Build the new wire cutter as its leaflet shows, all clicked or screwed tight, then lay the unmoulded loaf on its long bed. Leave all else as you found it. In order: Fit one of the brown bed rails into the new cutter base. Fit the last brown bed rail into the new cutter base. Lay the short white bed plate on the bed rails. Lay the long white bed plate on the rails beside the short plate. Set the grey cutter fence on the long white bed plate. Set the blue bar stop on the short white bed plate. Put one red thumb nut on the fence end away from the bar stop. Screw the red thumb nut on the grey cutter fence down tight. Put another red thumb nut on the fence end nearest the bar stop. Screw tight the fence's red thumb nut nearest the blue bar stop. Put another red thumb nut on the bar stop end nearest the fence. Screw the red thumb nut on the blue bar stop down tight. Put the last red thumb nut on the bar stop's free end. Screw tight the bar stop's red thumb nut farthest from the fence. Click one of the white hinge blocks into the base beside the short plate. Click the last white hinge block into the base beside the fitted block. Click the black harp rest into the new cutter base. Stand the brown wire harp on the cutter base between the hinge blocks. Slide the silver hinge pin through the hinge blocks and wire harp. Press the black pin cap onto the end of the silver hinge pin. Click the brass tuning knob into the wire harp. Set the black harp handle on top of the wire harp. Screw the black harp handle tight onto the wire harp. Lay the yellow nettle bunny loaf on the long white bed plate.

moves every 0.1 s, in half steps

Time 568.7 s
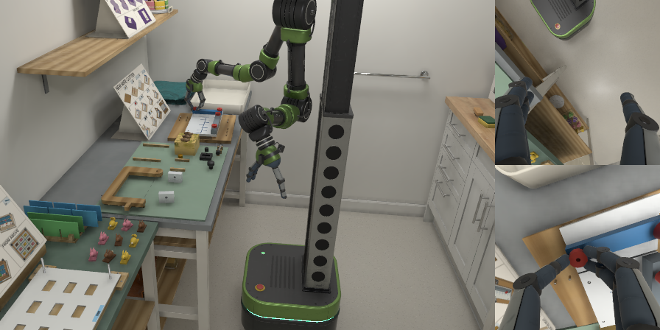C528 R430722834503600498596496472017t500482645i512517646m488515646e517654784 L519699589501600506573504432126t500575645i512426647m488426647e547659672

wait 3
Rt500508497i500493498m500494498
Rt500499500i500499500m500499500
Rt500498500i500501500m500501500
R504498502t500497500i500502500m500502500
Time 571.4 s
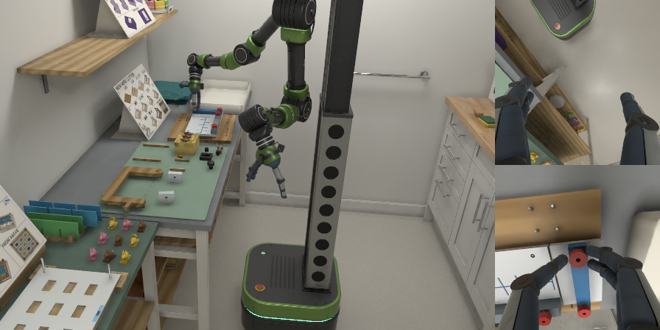C528 R430721834501600504504496600026t500477646i512520647m488521647e498639800 L518699590501600506573504432126t500575645i512426647m488426647e547659672

R503498499t500506500i500494500m500495500
Rt500505500i500494500m500495500
Rt500500499i500499500m500495500
Rt500500499m500495500
Rt500508497i500493497m500496498
Rt500515495i500488496m500492497
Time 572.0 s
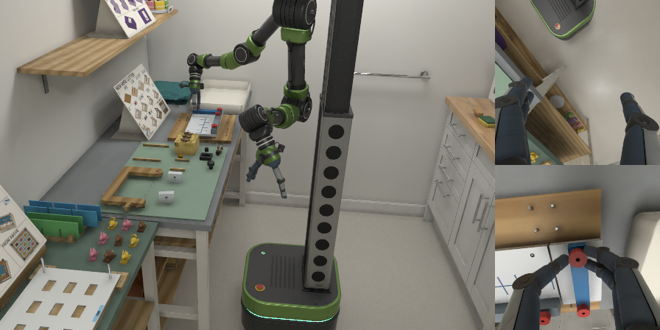C528 R430721834501600504504496600019t500481645i512517647m488516647e498639800 L519699590501600506573504432126t500575645i512426647m488426647e547659672

hold
Rm500492497
R503498499500518500500
R502498501500550500500
R502498501500580500500
